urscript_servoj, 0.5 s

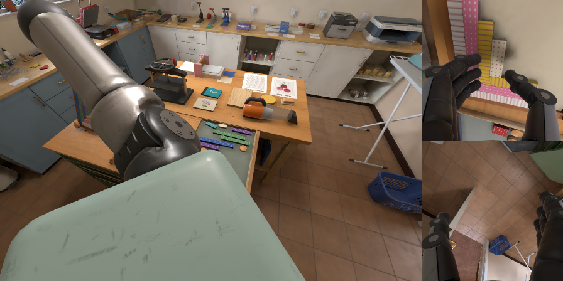R joints -3 135 20 123 -72 44 50, 390 -357 443, 0 0 -100, 0 100 0, 126, tips 0 -75 145, 23 74 147, 0 74 147, -23 74 147. L joints 44 121 -117 97 -30 20 -63, -38 655 75, -13 -14 -98, 64 75 -19, 34, tips 0 27 145, 23 -25 147, 0 -24 147, -23 -25 147. Torso joints 866. Base. Head 64 52. Camera 85 69 727, 27 55 -79, 90 -44 0
servoj([-0.0545, 2.3505, 0.3527, 2.1509, -1.2570, 0.7678, 0.8752]) # right
rq_move(0) # right
set_thumb([0.000, -0.075, 0.145]) # right
set_index([0.023, 0.074, 0.147]) # right
set_middle([0.000, 0.074, 0.147]) # right
set_ring([-0.023, 0.074, 0.147]) # right
servoj([0.7608, 2.1071, -2.0421, 1.6950, -0.5312, 0.3509, -1.1039]) # left
rq_move(187) # left
set_thumb([0.000, 0.027, 0.145]) # left
set_index([0.023, -0.025, 0.147]) # left
set_middle([0.000, -0.024, 0.147]) # left
set_ring([-0.023, -0.025, 0.147]) # left
set_torso([0.866])
set_base([0.000, 0.000, 0.0000])
set_head([1.1132, 0.9060])

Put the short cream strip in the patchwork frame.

servoj([-0.0535, 2.3521, 0.3534, 2.1495, -1.2580, 0.7702, 0.8742]) # right
servoj([0.7673, 2.0616, -1.8564, 1.7397, -0.6626, 0.2952, -1.0148]) # left
rq_move(204) # left
set_thumb([0.000, 0.019, 0.143]) # left
set_index([0.023, -0.021, 0.146]) # left
set_middle([0.000, -0.021, 0.146]) # left
set_ring([-0.023, -0.021, 0.146]) # left
set_torso([0.865])
set_base([0.000, 0.000, -0.0001])
set_head([1.1116, 0.9065])
